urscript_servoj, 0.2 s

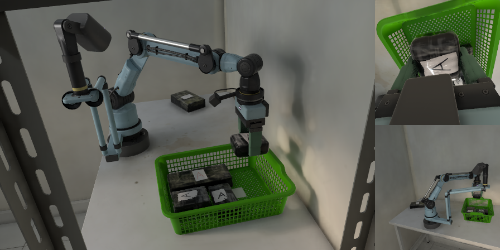R joints 43 40 96 0 90 -45, 373 -347 160, 0 0 -100, 3 -100 0, 76. Camera 171 -1023 581, 5 89 -45, 99 -10 -9
servoj([0.7492, 0.7041, 1.6762, 0.0001, 1.5764, -0.7840])
rq_move(48)

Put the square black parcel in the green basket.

servoj([0.7831, 0.8028, 1.6446, -0.0044, 1.5687, -0.8529])
rq_move(75)
